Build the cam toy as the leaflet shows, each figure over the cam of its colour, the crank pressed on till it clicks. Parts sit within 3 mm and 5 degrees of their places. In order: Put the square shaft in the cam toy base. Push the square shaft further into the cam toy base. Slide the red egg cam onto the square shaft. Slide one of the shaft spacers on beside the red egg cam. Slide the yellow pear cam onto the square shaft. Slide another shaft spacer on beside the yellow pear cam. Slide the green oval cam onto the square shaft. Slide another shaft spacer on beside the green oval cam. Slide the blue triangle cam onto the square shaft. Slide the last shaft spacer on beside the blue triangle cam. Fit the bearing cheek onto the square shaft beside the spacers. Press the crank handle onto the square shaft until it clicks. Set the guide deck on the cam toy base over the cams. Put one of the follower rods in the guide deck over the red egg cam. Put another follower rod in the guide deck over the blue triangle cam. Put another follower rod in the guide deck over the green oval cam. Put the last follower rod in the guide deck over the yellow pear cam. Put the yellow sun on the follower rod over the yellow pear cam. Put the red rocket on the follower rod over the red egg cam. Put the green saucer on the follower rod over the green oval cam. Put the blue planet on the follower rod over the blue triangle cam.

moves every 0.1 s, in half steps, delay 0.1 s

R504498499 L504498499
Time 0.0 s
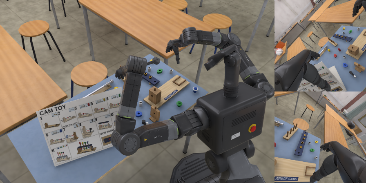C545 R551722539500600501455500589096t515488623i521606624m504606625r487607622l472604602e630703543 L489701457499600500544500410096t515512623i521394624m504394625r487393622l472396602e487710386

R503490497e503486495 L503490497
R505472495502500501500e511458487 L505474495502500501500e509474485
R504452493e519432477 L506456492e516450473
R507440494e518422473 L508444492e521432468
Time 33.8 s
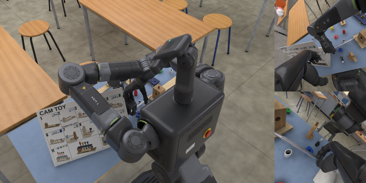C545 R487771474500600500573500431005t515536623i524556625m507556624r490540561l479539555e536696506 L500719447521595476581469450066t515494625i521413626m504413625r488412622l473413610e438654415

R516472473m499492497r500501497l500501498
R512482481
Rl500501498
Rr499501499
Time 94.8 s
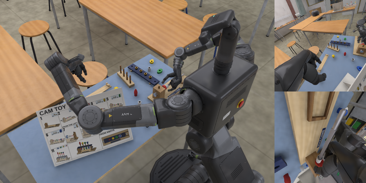C545 R543766522421533448561552440030t515516624i515578625m506544572r490541563l478539557e632697554 L432708477533594502505500400023t515479624i515427625m506457574r490460566l478461560e456685393

R501498498
R505492497m500500501r500500501l500500501
R519472495502500500500
R534450498504500499500
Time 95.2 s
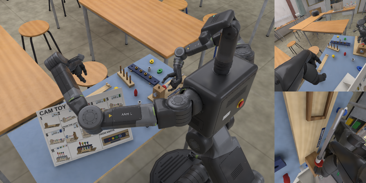C545 R544765522421533448561552440030t515516624i515578625m506543574r490540566l479539560e632697554 L432708477533594502505500400023t515479624i515427625m506457574r490460566l478461560e456685393

R533446515511498495500
R520454532518494491500
R506468548526492489500e487458507
R498478558532492486500e475458508
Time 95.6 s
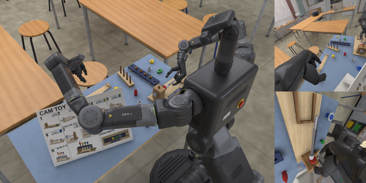C545 R549756526424541450565555447030t515516624i515578625m506544574r490540566l478539560e639689554 L432707477533594502505500400023t515479624i515427625m506457574r490460566l478461560e456685392

R493480562535492485500e469462508
R493480562535492485500e471462507
R494484559535490485500
R494490559535492485500
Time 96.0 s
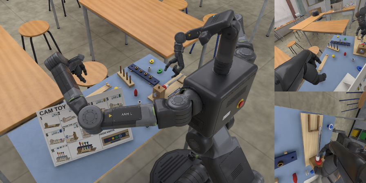C545 R548753539432560458573559466030t515516624i515578625m506544574r490540566l478539560e634681556 L432708477533594502505500400023t515479624i515427625m506457574r490460566l478461560e456685393

R488494559537492484500
R486500557537492484500
R481504556535492485500
R477508557535492485500
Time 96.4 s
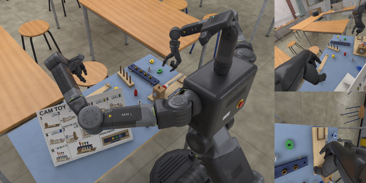C545 R545753552442577472581556486030t515516624i515578625m506544574r490540566l478539560e625675557 L432708477533594502505500400023t515479624i515427625m506457574r490460566l478461560e456685393

R477514555535492485500
R474516552535492485500
R474518552535492485500
R474518552538492486500e429492489
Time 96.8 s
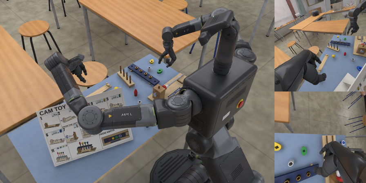C545 R540757564452587489587548504030t515516624i515578625m506544574r490540566l478539560e613673556 L432708477533594502505500400023t515479624i515427625m506457574r490460566l478461560e456685393

R476520551538490486500
R473518550536492487500
R473520550535492485500
R474518552537492484500e438530483
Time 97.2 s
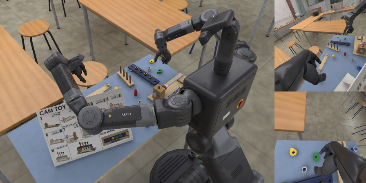C545 R534761576462592510591536521030t515516624i515578625m506544574r490540566l478539560e599673554 L432708477533594502505500400023t515479624i515427625m506457574r490460566l478461560e456685392

R474518554535492485500e444538481
R474522554535492485500e447548478
R474522554536492487500e444550475
R472522552538492486500e445556469
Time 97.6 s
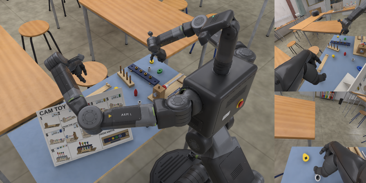C545 R529766588471591531592518533030t515516624i515578625m506544574r490540566l478539560e587680550 L432708477533594502505500400023t515479624i515427625m506457574r490460566l478461560e456685392

R472522552538490486500e446564464
R477522547533492485500e451568461
R489514530522494490500e471548474
R499506511510498498500
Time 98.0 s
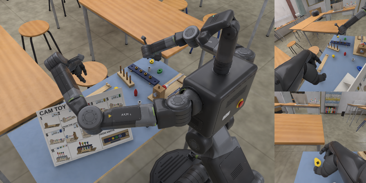C545 R523770599477583551591500541030t515516624i515578625m506544574r490540566l478539560e576692543 L432708477533594502505500400023t515479624i515427625m506457574r490460566l478461560e456685392

hold
hold
hold
hold
hold
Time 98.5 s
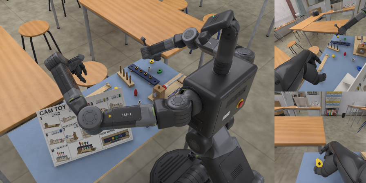C545 R523771600477582552591499542030t515516624i515578625m506544574r490540566l478539560e575694542 L432708477533594502505500400023t515479624i515427625m506457574r490460566l478461560e456685392

hold
R504498501
hold
hold
hold
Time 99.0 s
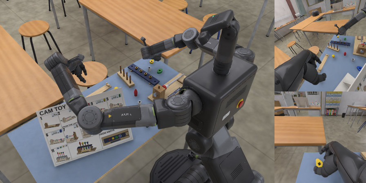C545 R523771600477582552591499542030t515516624i515578625m506544574r490540566l478539560e575694542 L432708477533594502505500400023t515479624i515427625m506457574r490460566l478461560e456685392

R504524499500502500500e495532489
R505548497500504500500e490554478
R505554497
R502534500
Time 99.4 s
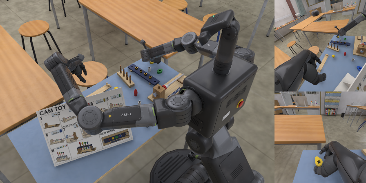C545 R524778600478582552592499540030t515516624i515578625m506544574r490540566l478539560e574700540 L432708477533594502505500400023t515479624i515427625m506457574r490460566l478461560e456685392

R502518500
hold
hold
hold
R504500499t500505500i500495500
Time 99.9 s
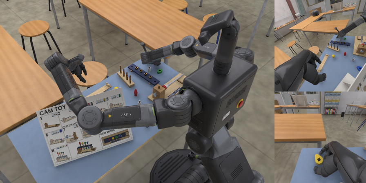C545 R524781600478582553592499540030t515516624i515578625m506544574r490540566l478539560e573704537 L432708477533594502505500400023t515479624i515427625m506457574r490460566l478461560e456685392

Rt500511500i500489500
R504502499t500512500i500488500
Rt499511500i500488500
Rt499505500i500495500
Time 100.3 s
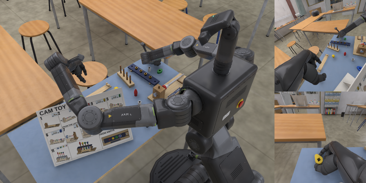C545 R524781600478582553592499540016t516524624i515568626m506544574r490540566l478539560e573704537 L432708476533594502505500400023t515479624i515427625m506457574r490460566l478461560e456685392

Rt499501499i500496499
R501500498t500506498i501493498m500500498r500500498l501500498
R501498498t501510497i502489496m500500497r500500497
R501486498m500500497l501500497
R504470499t500508498i501492498m500500497r500500497
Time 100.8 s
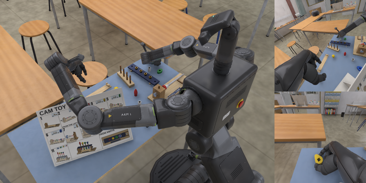C545 R524781600478582553592499540015t516525624i515567625m506544572r490540564l479539558e573704537 L432708477533594502505500400023t515479624i515427625m506457574r490460566l478461560e456685392

R505452503t500506499i500495499m500500497r500500497l501500497
R503448503m500500497
R502464501t500505499m500500497r500501498l500501498
hold
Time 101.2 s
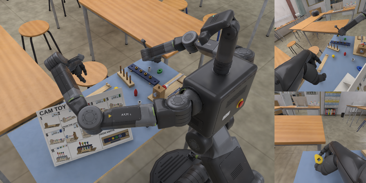C545 R524773600478582553592499540015t515525624i515567625m506544569r490540561l479539555e575698541 L432708477533594502505500400023t515479624i515427625m506457574r490460566l478461560e456685392

R502496500
hold
hold
hold
R523496486487504507500
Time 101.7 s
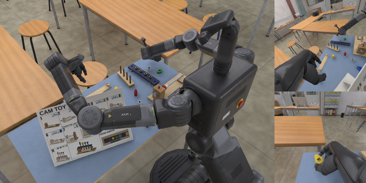C545 R524772600478582553592499540016t515525624i515567625m507544567r490541560l479540554e576697542 L432708477533594502505500400023t515479624i515427625m506457574r490460566l478461560e456685392

R543494473475508517500
R553488466468508520500t501506499
R551486465468508520500t502508499i501493499r500501499l500501499
R550486463468508520500t502509499i501492499m500500499r500501498
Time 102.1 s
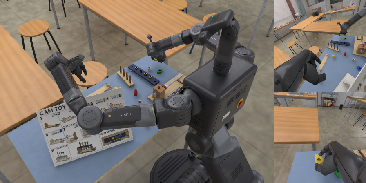C545 R531771594471587540593515535016t515525624i515567625m507544567r490541560l479540554e587692549 L432708477533594502505500400023t515479624i515427625m506457574r490460566l478461560e456685392

R550490463468508520500t501509498i501490498m500501498r500501498l500501498
R549490465470508520500t500510498i501489497m500501497r500501498
R549490465470510520500t501511497i502488496r500501498
R548490463468510520500i502488497l500500499
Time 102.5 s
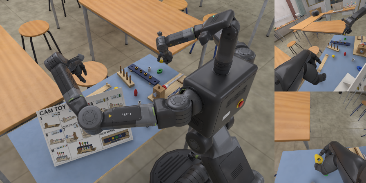C545 R541769586461589523591534524015t516526624i515567625m507545564r490542557l478541552e604687555 L432708477533594502505500400023t515479624i515427625m506457574r490460566l478461560e456685392

R548492463468508518500m500500499
R551492465468508520500
R551494465468508520500
R553494464468508520500
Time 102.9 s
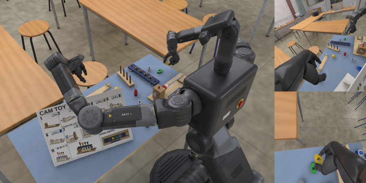C545 R550767578449586506586551508015t516526624i515567625m507545563r490543556l478541551e621687557 L432708477533594502505500400023t515479624i515427625m506457574r490460566l478461560e456685392

R551492465470508520500t500510498i501489497
R551492465470508520500t500511498i501488497
R552494462468508520500t500510498i501489497
R552494460468508520500t501511498i502488497
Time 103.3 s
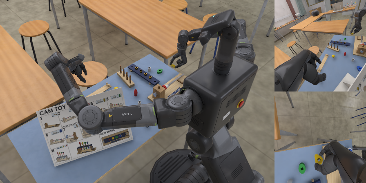C545 R560765570437577492578562491015t516525624i515566625m507545563r490543556l478541551e639687555 L432708477533594502505500400023t515479624i515427625m506457574r490460566l478461560e456685392

R552496460470508520500t501510498i502489498
R550494463469508518500t501509498i502491498
R548494463470508520500t501510497i502490497
R548494463470508520500t501512497i501488496
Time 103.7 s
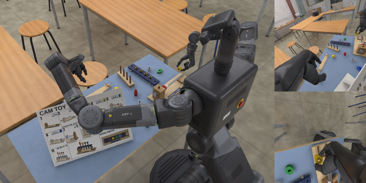C545 R570764562426564480567568472015t516525624i515566626m507545563r490543556l478541551e654688550 L432708477533594502505500400023t515479624i515427625m506457574r490460566l478461560e456685393

R550494463470508520500t501510498i501490497
R550492461468508520500t501507499i501493499
R547492464470506520500t501505499i501495499m500500502r500500501l501500501
R529494476483504513500t501506499i501494499
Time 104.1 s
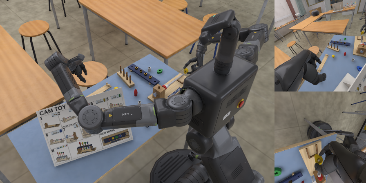C545 R580762554416548473555569452015t516525624i515567626m507545563r490543556l478541551e665688543 L432708477533594502505500400023t515479624i515427625m506457574r490460566l478461560e456685393

Rt500505499i500494499m500499502r500499502l501499502
Rm500499502
hold
hold
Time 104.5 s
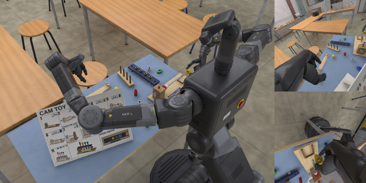C545 R582761552414543472552568448015t516525624i515567626m507544565r490542559l479540553e669687541 L432708477533594502505500400023t515479624i515427625m506457574r490460566l478461560e456685393

hold
R491514504505500503500
R480528509512500505500
R477528506512500505500
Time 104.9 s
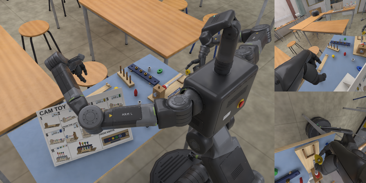C545 R581763553414543472551570450015t516525624i515567626m507544566r490542559l479540553e668688541 L432707477533594502505500400023t515479624i515427625m506457574r490460566l478461560e456685393

R480518501507502504500i501493498r500500501
R482508492504502501500i501494498
R484502485
R480498478
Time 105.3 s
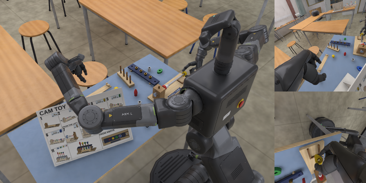C545 R576767552413542475549574453015t516525624i515567625m507544566r490542559l479540553e665690543 L432708477533594502505500400023t515479624i515427625m506457574r490460566l478461560e456685393

R475498473m500500501e486496510
R475498475e484498510
R479496481
R483498484
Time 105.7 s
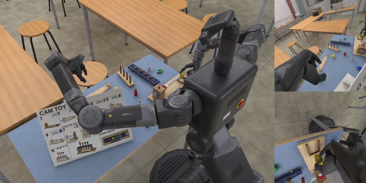C545 R571767548413542475549574453015t516525624i515567625m507544567r490542559l479540553e663689544 L432708477533594502505500400023t515479624i515427625m506457574r490460566l478461560e456685393

R486500487
R494500491
hold
hold
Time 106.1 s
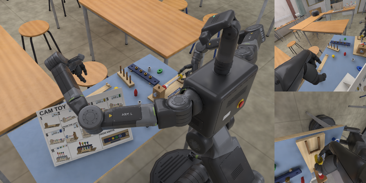C545 R569767546413542475549574453015t516525624i515567625m507544567r490542560l479540553e662690545 L432708477533594502505500400023t515479624i515427625m506457574r490460566l478461560e456685393

hold
R481496480492500492500
R461494460481498482500
R449494451478498477500i501494499
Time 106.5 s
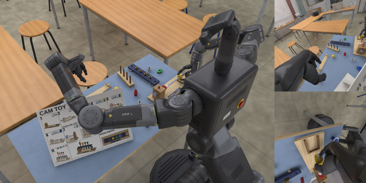C545 R567767543414545473552570451015t516525624i515567625m507544567r490542559l479540553e661690546 L432707477533594502505500400023t515479624i515427625m506457574r490460566l478461560e456685393

R447496453478498477500i501495499
R447496452483500484500
R448496449491500490500t501506499i501494499
R455496452503500503500
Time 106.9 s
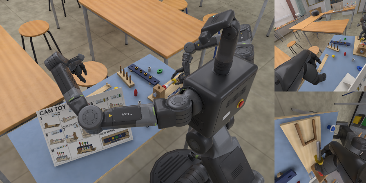C545 R556767533422552466561555442015t515525624i515566625m507544567r490542560l479540553e648694551 L432708477533594502505500400023t515479624i515427625m506457574r490460566l478461560e456685393

R459496453511500512500
R471498466511500512500
R483498480e489494505
R494498491e490498502
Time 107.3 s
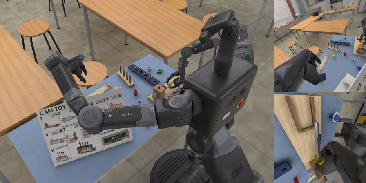C545 R548766525419550469558561446015t516525624i516566625m507544567r490542560l479540553e642695553 L432708477533594502505500400023t515479624i515427625m506457574r490460566l478461560e456685393

Re496498501
hold
R502498500
hold
Rt500503500i500498500
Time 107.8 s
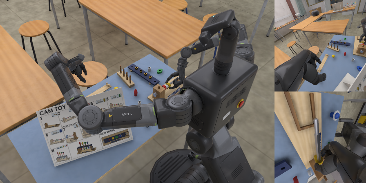C545 R547766525419550469558561446015t516525624i516566625m507544567r490542560l479540553e641694553 L432708477533594502505500400023t515479624i515427625m506457574r490460566l478461560e456685393

Rt500499500i500499500
Ri500501500
Rt500498500i500501500
Rt500498500i500502500
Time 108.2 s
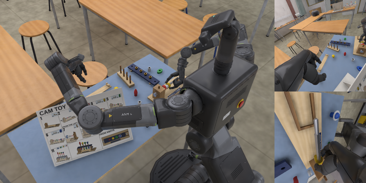C545 R547766525419550469558561446017t516524624i515568626m507544567r490542560l479540553e641694553 L432708477533594502505500400023t515479624i515427625m506457574r490460566l478461560e456685393

Rt500497500i500503500
Rt500494500i500507500m500500503r500500502l500500502
Rt500496500m500500505r500500503
Ri500505500m500500505r499500503
